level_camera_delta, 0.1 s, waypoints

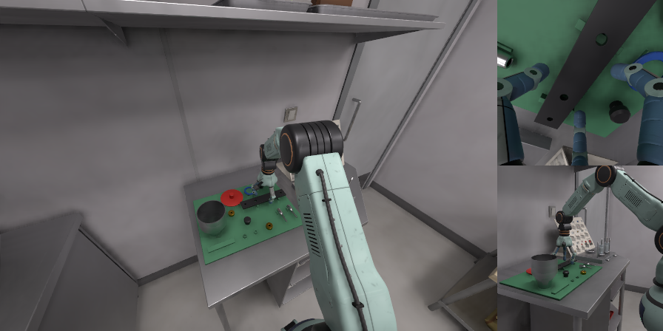R 87 622 587, 0 100 0, -39 0 92, 84, tips 0 -50 147, 43 25 147, -43 25 147. Base. Camera 665, 0 60 80, 100 0 0

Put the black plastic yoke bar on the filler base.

R500512500500501500501t500500500i500500500m500500500
